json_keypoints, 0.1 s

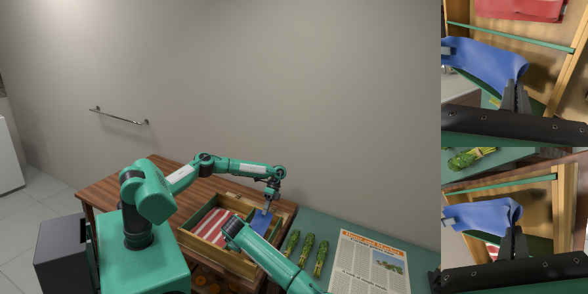R 476 88 118, 48 32 -81, -68 -44 -58, 3. L 669 212 119, -49 -32 -81, 68 45 -58, 3. Base. Camera -6 -568 912, 43 81 -41, 89 -45 5
{"right": {"points": [418.0, 49.1, 215.3, 484.0, 92.8, 124.4, 468.4, 82.7, 111.1]}, "left": {"points": [727.5, 249.6, 217.0, 677.0, 216.6, 112.6, 661.6, 206.5, 125.8]}, "base": [0.0, 0.0, 0.000]}

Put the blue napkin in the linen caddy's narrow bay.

{"right": {"points": [421.3, 51.4, 203.0, 483.9, 92.7, 108.7, 468.7, 82.8, 96.8]}, "left": {"points": [724.2, 246.9, 204.4, 677.1, 216.3, 97.8, 661.8, 206.2, 109.7]}, "base": [0.1, -0.2, 0.000]}
